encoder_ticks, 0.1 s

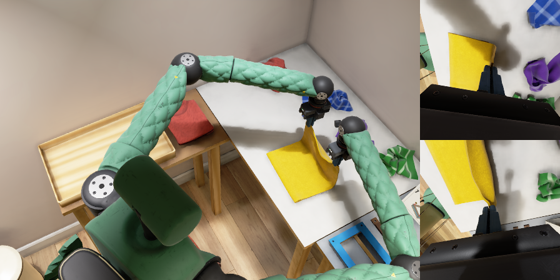R joints 76 39 -76 97 83 -96 -8, 811 -154 168, -5 3 -100, 91 -42 -6, 3. L joints 95 22 -103 78 -82 83 -60, 897 28 169, -6 3 -100, 90 -43 -6, 3. Torso joints 687. Base. Camera -148 -445 1620, 40 41 -82, 67 -74 -4
2911,2489,1184,3152,2988,953,1951,3,3124,2293,878,2934,1114,2990,1363,3,687,0,0,2048

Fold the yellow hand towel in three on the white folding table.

2909,2482,1189,3117,3006,946,1931,1,3117,2266,878,2882,1130,3017,1337,0,688,0,0,2048
